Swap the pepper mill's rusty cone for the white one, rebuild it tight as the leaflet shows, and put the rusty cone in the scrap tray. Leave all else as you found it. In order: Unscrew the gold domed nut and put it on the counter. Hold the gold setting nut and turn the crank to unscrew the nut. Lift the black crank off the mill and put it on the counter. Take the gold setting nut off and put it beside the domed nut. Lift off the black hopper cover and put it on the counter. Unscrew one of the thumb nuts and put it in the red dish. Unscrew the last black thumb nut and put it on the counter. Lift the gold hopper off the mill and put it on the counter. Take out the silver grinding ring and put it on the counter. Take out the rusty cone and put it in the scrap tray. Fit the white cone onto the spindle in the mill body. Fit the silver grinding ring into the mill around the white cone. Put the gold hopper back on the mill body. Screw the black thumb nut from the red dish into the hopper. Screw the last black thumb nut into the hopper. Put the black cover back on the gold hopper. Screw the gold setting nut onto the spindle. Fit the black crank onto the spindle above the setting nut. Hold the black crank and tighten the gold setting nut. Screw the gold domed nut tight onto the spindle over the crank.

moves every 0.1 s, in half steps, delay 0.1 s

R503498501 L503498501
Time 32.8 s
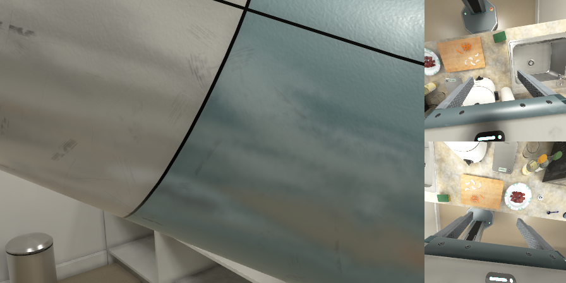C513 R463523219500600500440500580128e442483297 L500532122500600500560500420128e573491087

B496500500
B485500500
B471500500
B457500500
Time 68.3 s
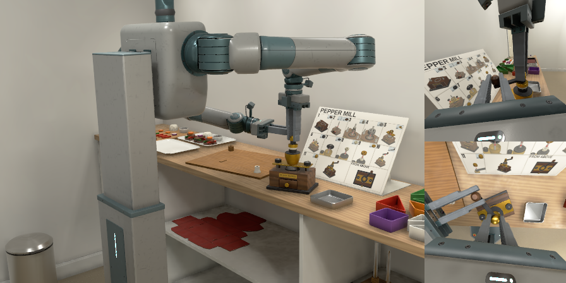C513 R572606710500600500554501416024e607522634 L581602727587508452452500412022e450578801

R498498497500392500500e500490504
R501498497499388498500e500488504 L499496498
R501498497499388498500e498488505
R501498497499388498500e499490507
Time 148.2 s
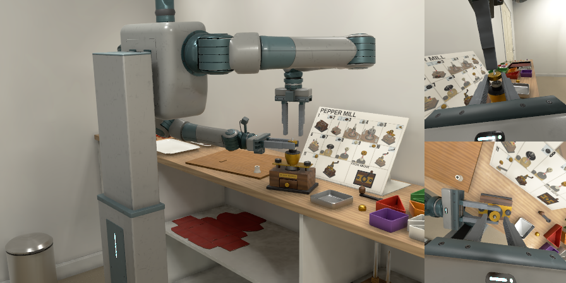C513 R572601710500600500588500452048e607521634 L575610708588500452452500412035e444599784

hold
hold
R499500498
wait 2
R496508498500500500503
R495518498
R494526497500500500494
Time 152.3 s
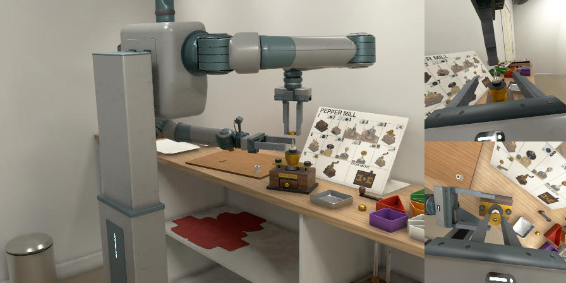C513 R571600710499600500588501452035e607520634 L570610711588500452452500412100e436600784

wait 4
L498496497
hold
hold
hold
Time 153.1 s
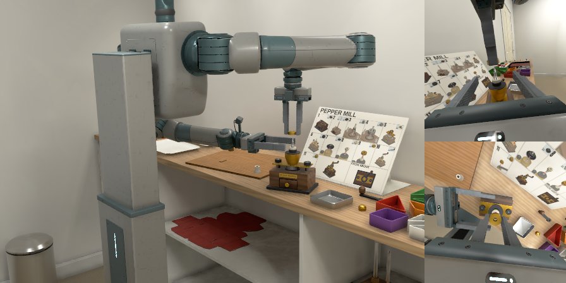C513 R571600710499600500588501453035e607520634 L570609711588500452452500412100e436599784

R511496471499504498500 L488508500500500500512
R524496445499508498500 L480522505502500499524
R536494418502512499500 L468538509
R542494403500514500500e506494389 L463546512e431570399
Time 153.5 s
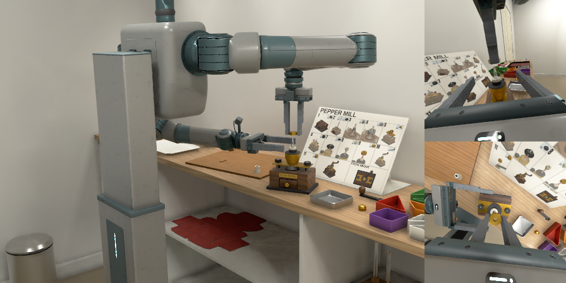C513 R573600707500600500587500451035e608520630 L569611711588500452452500412124e433602781

R546496394500516500500e502494382 L466554513501500502500e434564392
R550498394498516501500e497494380 L477562508502500503500e459544420
R552510393498516501500e487502376 L487570505501498506500
R553524390498516501500e484510374 L492572502505498509500
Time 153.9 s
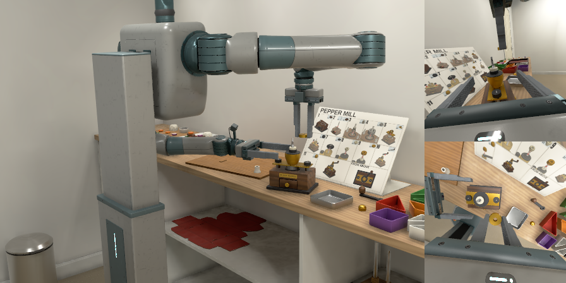C513 R579599693500600501584500445035e608519612 L564617713587501452452501413124e422613765

R552542385499518498500e476520371 L496572500505498509500
R550554385499518498500e471524376 L497570502505500509500
R550560382499518498500e465524377 L497562502504500507500
R550560385499518498500e462520384 L496546500503500505500
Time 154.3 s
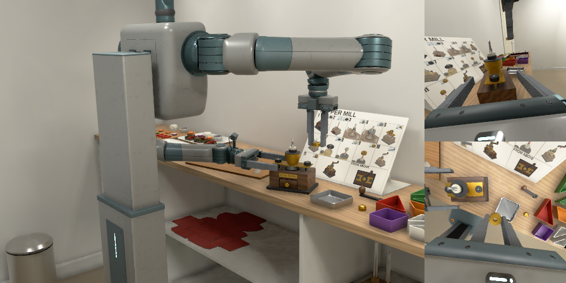C513 R588605674500600500578500437035e605521592 L563630713588506452452501412124e420616758

R551558386500518500500e457516391 L498530504
R551556386500518500500 L497522502e504506486
R550556385499518498500 L498516501
R550558385499518498500
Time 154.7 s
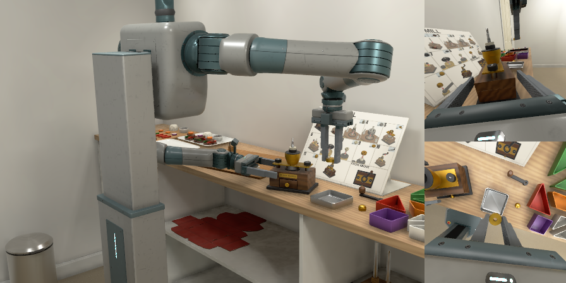C513 R595613658499600500572501430035e598524574 L563636714587508452452501412124e420617755

R543572402499516498500
R536592429499516498500
R527610455499514498500e497528499
R524620470499512498500e507532517
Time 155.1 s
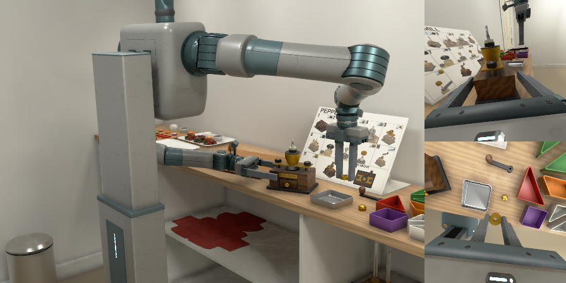C513 R603624641500600500565501424035e591527562 L563638713587509452452501412124e420618754

R518606478500510500500
R508580486
R501556493
R498542497
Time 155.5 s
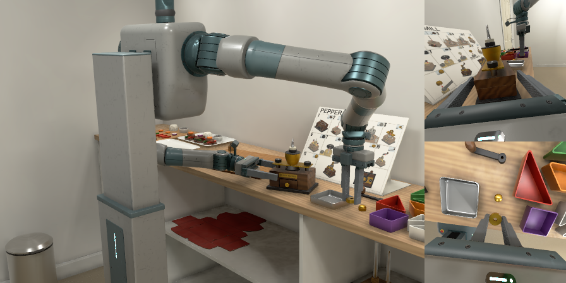C513 R607643636499600500560500420035e592532564 L563638714587509452452501412124e420618755

R496532498
R497524499
R497516499
R496510500
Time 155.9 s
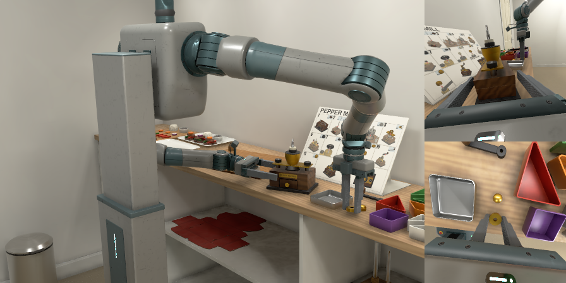C513 R607649635499600500559500419035e593535566 L563638713587509452452501412124e420618755

R496506500
hold
hold
hold
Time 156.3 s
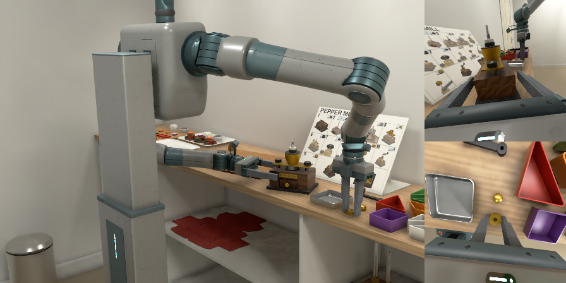C513 R607651635499600500559500419035e593536567 L563638713587509452452501412124e420618755

hold
hold
L497498502
R497496502
hold
L497500502
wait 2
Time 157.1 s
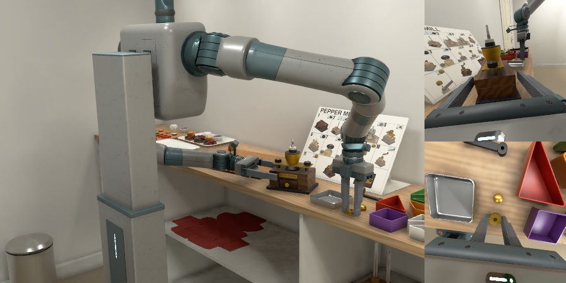C513 R607651635499600500559500419035e593536567 L563638714587509452452501412124e420618755

hold
R498498501502500499515 L498498501500500500490
hold
hold
hold
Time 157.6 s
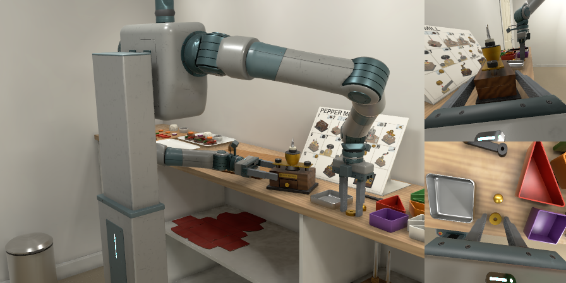C513 R607651635500600500559500419050e593536566 L563638714587509452452501412114e420618755

R497492499 L497498502500500500490
R496470500
R497444502 L497496499500500500490
R497426502 L497496499
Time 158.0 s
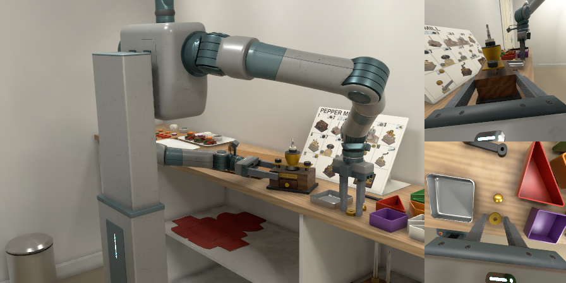C513 R607650635500600501559501419050e593535566 L563638714587509452452501412104e420618755

R497424499
R497444499
R496468500
hold
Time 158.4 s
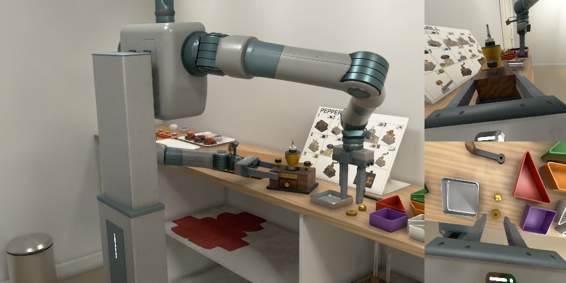C513 R607640636500600501559501419050e591531562 L563638714587509452452501412100e420618755

L498496501500500500490
hold
hold
hold
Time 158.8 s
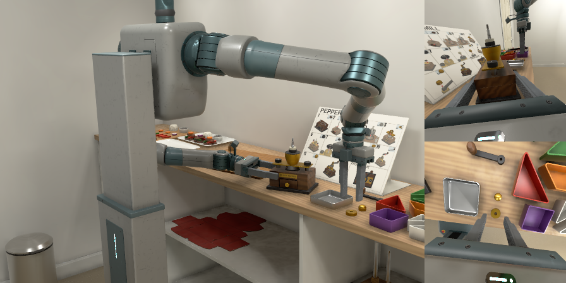C513 R607638635500600501559501419050e591531562 L563638714587509452452501412100e420618755

hold
hold
R486470528499512498500e513490518
R474440556499524498500
R463414581500534500500
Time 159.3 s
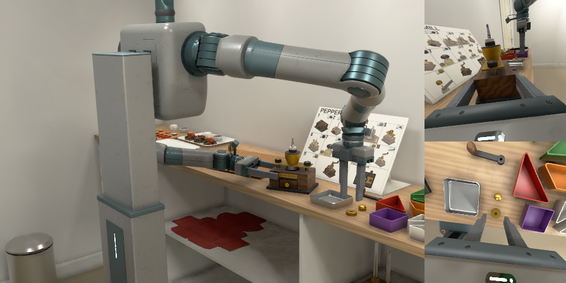C513 R607638636500600501559501419050e591531562 L563638714587509452452500412100e421618755

R458404588498540501500
R457404591498540501500
R456406589498542501500
R455404592500540500500
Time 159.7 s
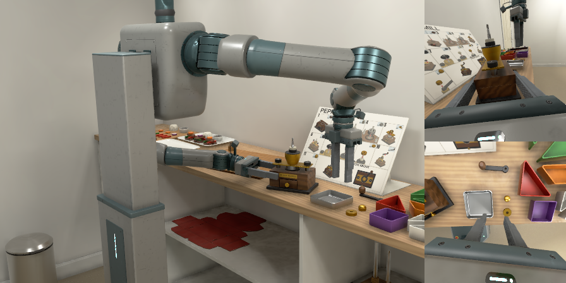C513 R601624649500600500541500409050e595528569 L563638714587509452452500412100e421618755

R454402593500540500500e536472581
R452402594500540500500e536466588
R454406593500540500503
R452428594500542500500
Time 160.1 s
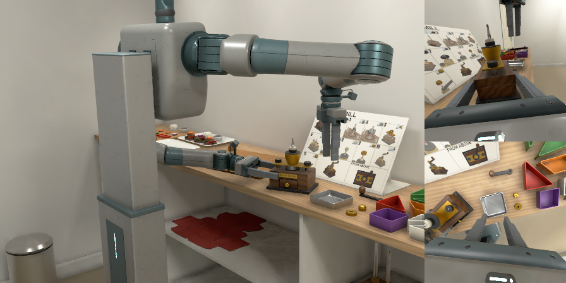C513 R595609664500600500520500402050e601524581 L563638714587509452452500413100e421618756

R452454594501542502497
R448474596501542502500
R448484599501542502500
R445490598500542500500e517500619
